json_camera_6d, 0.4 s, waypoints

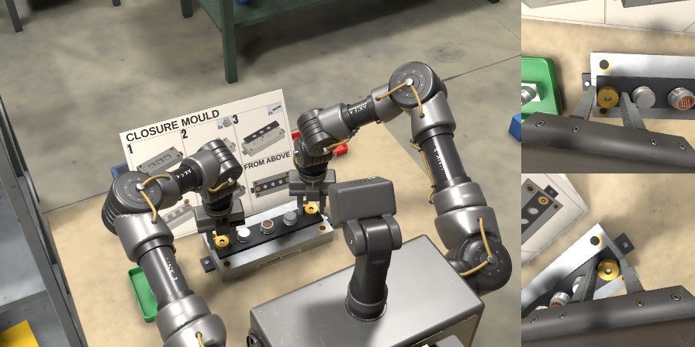R 126 88 1805, 3 69 72, 100 -1 -2, 41. L -93 164 1743, 3 69 72, 97 -18 14, 42. Base. Camera 2299, -3 -69 -72
{"right": {"position": [0.126, 0.088, 1.805], "rotation": [0.007, -0.723, 0.691, 1.000, -0.013, -0.024], "gripper": 0.041}, "left": {"position": [-0.093, 0.164, 1.743], "rotation": [-0.230, -0.699, 0.677, 0.973, -0.185, 0.139], "gripper": 0.042}, "base": [0.000, 0.000, 0.000]}

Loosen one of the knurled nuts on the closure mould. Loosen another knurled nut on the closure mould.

{"right": {"position": [0.126, 0.089, 1.805], "rotation": [0.528, -0.624, 0.576, 0.849, 0.365, -0.382], "gripper": 0.041}, "left": {"position": [-0.092, 0.164, 1.743], "rotation": [0.309, -0.694, 0.651, 0.951, 0.204, -0.234], "gripper": 0.042}, "base": [0.000, 0.000, 0.000]}
